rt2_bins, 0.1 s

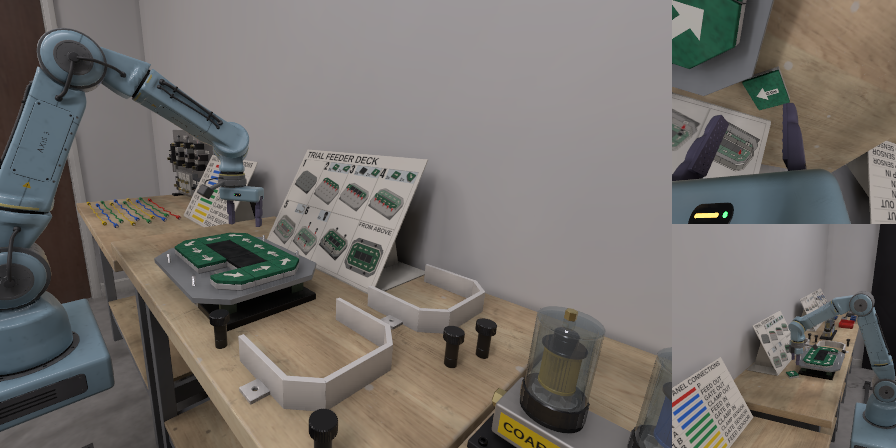R 497 -24 92, -2 0 -100, -58 82 1, 63. Base. Camera 115 -850 315, 64 72 -26, 75 -66 2

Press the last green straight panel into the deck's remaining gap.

0 131 131 118 128 128 132 30 128 128 128
